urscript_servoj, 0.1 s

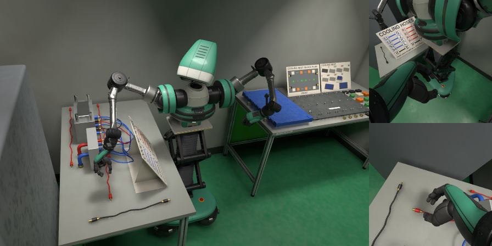R joints 33 122 -58 110 -99 49 -63, 322 -619 1015, 36 19 -91, -17 -95 -26, 28, tips 15 25 124, 23 69 126, 6 68 125, -10 40 66, -21 39 60. L joints -2 132 0 117 -20 88 94, 254 291 1143, -35 20 -92, 32 94 9, 29, tips 15 -25 124, 24 -69 125, 7 -68 125, -10 -40 66, -21 -39 60. Torso joints 321. Base. Camera 1444 -670 2093, -76 33 -56, 35 93 8
servoj([0.5740, 2.1336, -1.0076, 1.9203, -1.7362, 0.8577, -1.0912]) # right
rq_move(179) # right
set_thumb([0.015, 0.025, 0.124]) # right
set_index([0.023, 0.069, 0.126]) # right
set_middle([0.006, 0.068, 0.125]) # right
set_ring([-0.010, 0.040, 0.066]) # right
set_little([-0.021, 0.039, 0.060]) # right
servoj([-0.0371, 2.3011, -0.0007, 2.0498, -0.3498, 1.5338, 1.6424]) # left
rq_move(179) # left
set_thumb([0.015, -0.025, 0.124]) # left
set_index([0.024, -0.069, 0.125]) # left
set_middle([0.007, -0.068, 0.125]) # left
set_ring([-0.010, -0.040, 0.066]) # left
set_little([-0.021, -0.039, 0.060]) # left
set_torso([0.321])
set_base([0.000, 0.000, 0.0000])

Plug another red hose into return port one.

servoj([0.5261, 2.0399, -1.0963, 1.8732, -1.8477, 0.7220, -1.0793]) # right
rq_move(178) # right
set_ring([-0.010, 0.040, 0.065]) # right
set_little([-0.021, 0.040, 0.060]) # right
rq_move(177) # left
set_middle([0.007, -0.069, 0.125]) # left
set_little([-0.021, -0.040, 0.059]) # left
set_base([0.000, 0.000, 0.0006])
